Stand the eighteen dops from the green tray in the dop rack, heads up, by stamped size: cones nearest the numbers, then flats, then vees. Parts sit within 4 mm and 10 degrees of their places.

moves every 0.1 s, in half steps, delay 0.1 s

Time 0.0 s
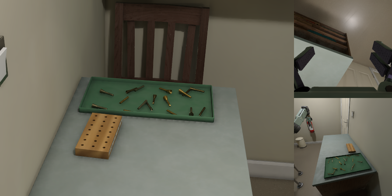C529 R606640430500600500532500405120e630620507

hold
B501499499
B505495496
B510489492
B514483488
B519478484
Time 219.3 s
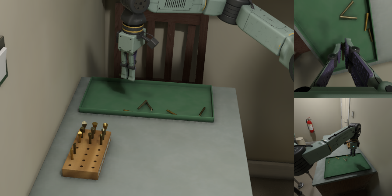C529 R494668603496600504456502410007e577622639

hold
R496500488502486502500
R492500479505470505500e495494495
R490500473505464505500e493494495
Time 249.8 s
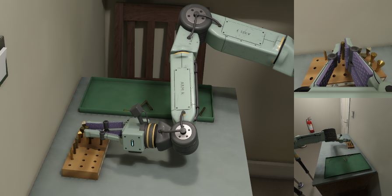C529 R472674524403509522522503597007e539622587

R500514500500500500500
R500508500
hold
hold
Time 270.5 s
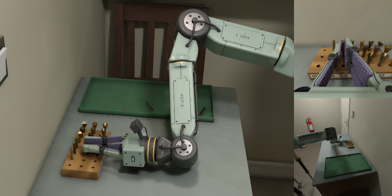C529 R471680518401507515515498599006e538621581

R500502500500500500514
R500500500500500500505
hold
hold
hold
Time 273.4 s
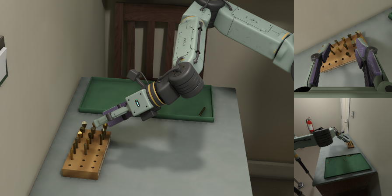C529 R481667533422561512540534585058e553615613

R512504559479516473500
R514504561479518473500
R516504558479518473500
R515504556481518473500
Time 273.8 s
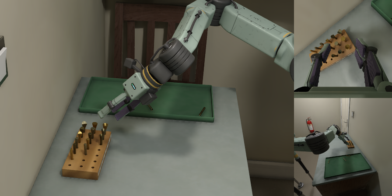C529 R484668545437577510557537573058e560618623

R515502556484520474500e527508530
R518500558486522474500e525504526
R518500560485522472500e524506524
R516502558485522472500
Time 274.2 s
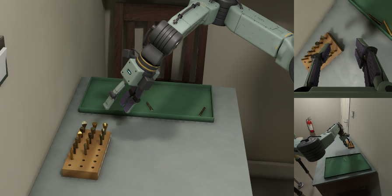C529 R488668557455589507574533559058e566620629

R516502560488524474500
R518500560488524474500
R518504558490524473500
R513510557490526475500e512504510
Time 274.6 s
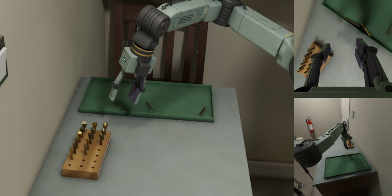C529 R492668570474597504588522542058e570623633

R513514553492528475500e507502507
R512516549494528475500e503504504
R511522541494528479500
R509528533497530482500
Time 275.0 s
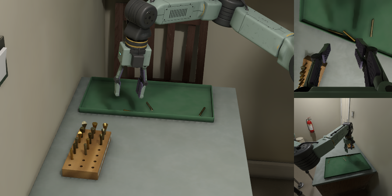C529 R495671581493600501597507522058e571624635

R508534521498534488500
R502540510499532496500
R501542504500522500500
R500538500e500512502
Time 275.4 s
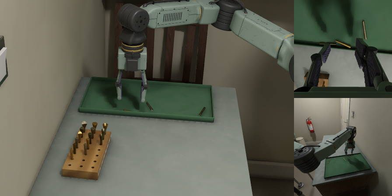C529 R496679585500600500600500498058e571628636

R500522500
hold
hold
R500502502
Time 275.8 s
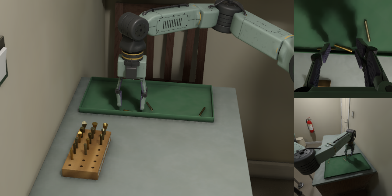C529 R496683585500600500600500497058e571629636

R503506504
R503512504
R502516502
R500512500
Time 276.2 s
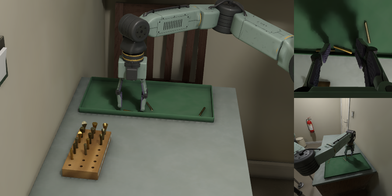C529 R496686586500600500600500497058e572630636

R500504500
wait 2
R500508500
R500516498
hold
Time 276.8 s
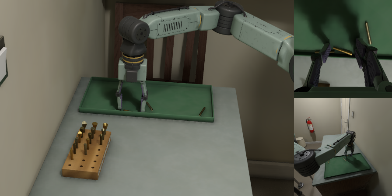C529 R497687586500600500600500497058e572632636

hold
hold
R500502500500500500489
hold
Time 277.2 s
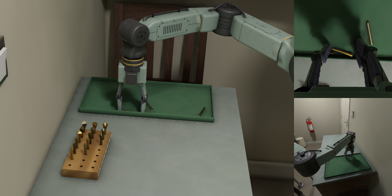C529 R497688586500600500600500497057e572632636

hold
R498502500
R500502500500500500497
hold
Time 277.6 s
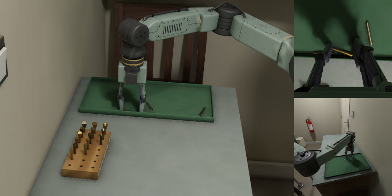C529 R497688585500600500600500497048e571632636

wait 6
R498500500
R498498502
R497496509
R496494515
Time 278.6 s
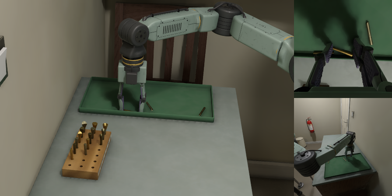C529 R496688586500600500600500497046e572632636

R496496525
R494498535
R490500540e509496507
R488500538e507494505
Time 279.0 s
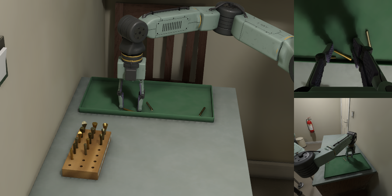C529 R495687592500600500600500497045e573631638

R492504528500500500504
R497508517
R499506508
R500504502500500500497
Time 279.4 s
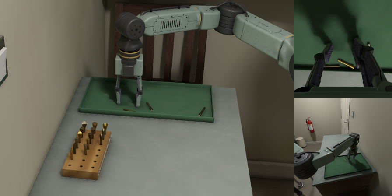C529 R494688597500600499600500497049e574632638

hold
hold
hold
hold
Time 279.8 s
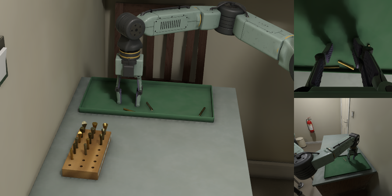C529 R494688597500600500600500497046e574632638

R502494498500500500510
R503486493500504500500
R507482481500510500500
R509488466500514500500
R508496460500516500500
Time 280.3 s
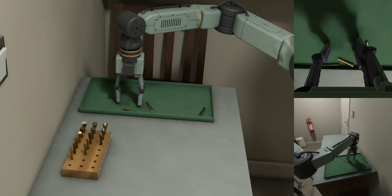C529 R495685595500600500600500492057e574631638

R506502463500516500500e490492491
R504504473500512500500
R502504486500506500500
hold
